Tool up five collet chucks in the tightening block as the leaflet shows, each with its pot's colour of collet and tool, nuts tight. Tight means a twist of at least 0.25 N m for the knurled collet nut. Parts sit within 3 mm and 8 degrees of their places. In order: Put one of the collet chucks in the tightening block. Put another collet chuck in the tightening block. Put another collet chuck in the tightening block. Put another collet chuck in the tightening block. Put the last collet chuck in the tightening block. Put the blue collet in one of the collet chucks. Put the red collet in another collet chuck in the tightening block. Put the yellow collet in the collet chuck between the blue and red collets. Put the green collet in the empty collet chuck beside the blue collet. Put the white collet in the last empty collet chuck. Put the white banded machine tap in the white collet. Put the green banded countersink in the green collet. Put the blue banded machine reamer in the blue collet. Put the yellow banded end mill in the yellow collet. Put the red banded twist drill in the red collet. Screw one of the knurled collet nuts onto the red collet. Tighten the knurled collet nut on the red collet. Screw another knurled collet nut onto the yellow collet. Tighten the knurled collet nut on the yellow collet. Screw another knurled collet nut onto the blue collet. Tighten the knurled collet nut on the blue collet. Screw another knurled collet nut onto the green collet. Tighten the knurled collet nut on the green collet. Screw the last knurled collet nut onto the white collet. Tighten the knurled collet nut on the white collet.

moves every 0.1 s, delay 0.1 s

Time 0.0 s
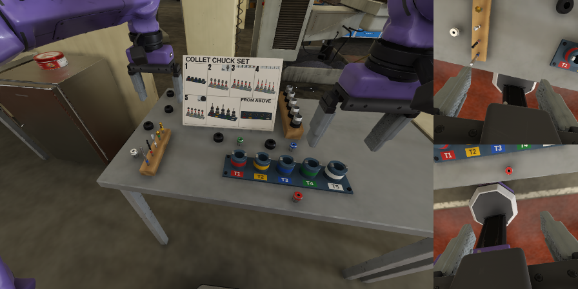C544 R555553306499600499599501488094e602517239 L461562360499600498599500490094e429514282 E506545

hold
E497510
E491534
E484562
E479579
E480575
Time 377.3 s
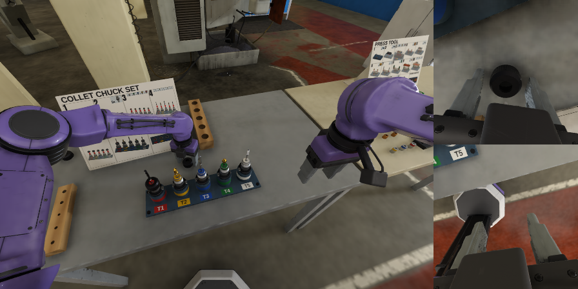C548 R561593307499600499599501517059e624547252 L468650358501600501404500526060e417555305 E500549

L500500500500500500495
hold
L500500500500500500460
L500500500500500500460
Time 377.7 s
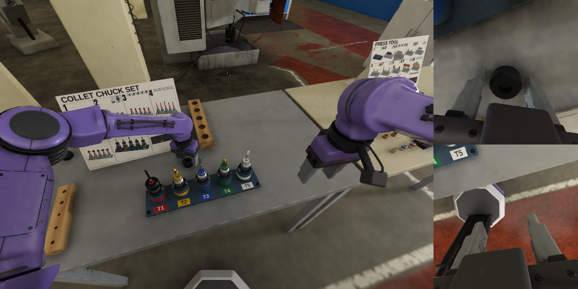C548 R561593307499600499599501517059e624547252 L468650358501600501404501526059e417555305 E500549

L500500500500500500490
L500500500500500500490
L500500500500500500490
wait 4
L500496500
L500492500
L500486500
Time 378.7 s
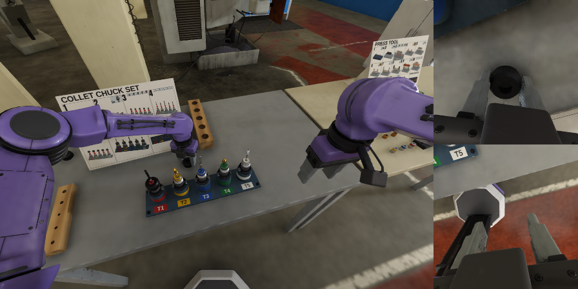C548 R561593307499600499599501517059e624547252 L468650358501600501404501526043e417555305 E500549

L500479500
L501471500
L501464499
L500457498e493481490
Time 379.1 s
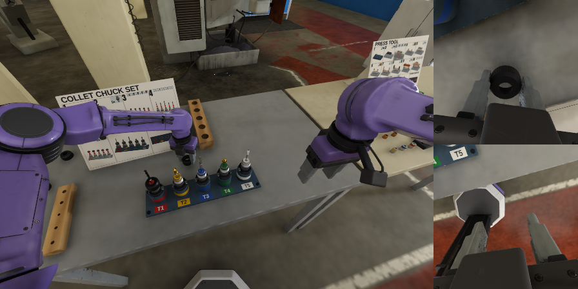C548 R561593307499600499599501517059e624547252 L468645358501600502404501526043e417552304 E500549

L499452496e491479488
L497447492e488476485
L496443487
L496442483500500500500
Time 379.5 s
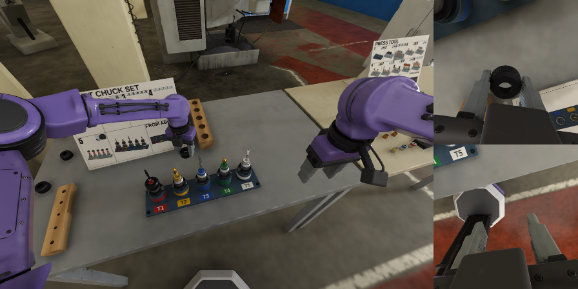C548 R561593307499600499599501517059e624546252 L468630357501600502404501526043e414545301 E500549

L495443478
L495448472
L495455465
L496467459
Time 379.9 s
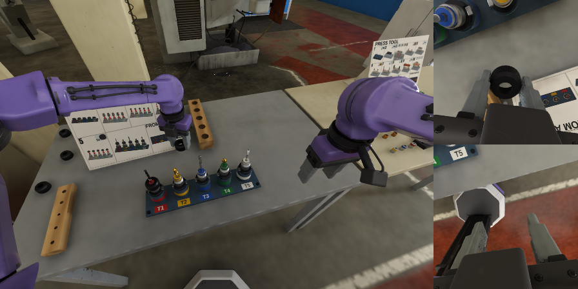C548 R561593307499600499599501517059e624547252 L467613351502600502404501526043e409536294 E500549

L498478456
L499489456
L500496458e484492481
L500500463e486496484
